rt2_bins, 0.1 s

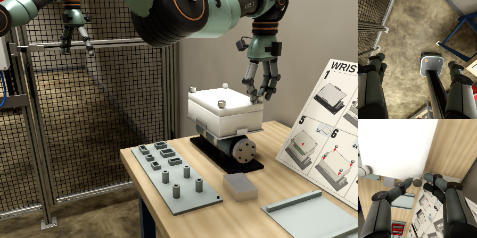R 539 -415 178, 0 0 -100, 96 -28 0, 25, tips 0 -21 146, 12 20 146, -12 20 146. L 547 297 242, 0 0 -100, 0 -100 0, 126, tips 0 75 145, 12 -74 147, -12 -74 147. Base. Camera -179 -666 384, 77 54 -34, 57 -82 -1

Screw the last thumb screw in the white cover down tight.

0 128 128 128 128 128 168 205 128 128 128 128 128 128 128 128 128 128 128 128 128 128 128 0 128 128 128 128 128 128 128 128 128 128 128 128
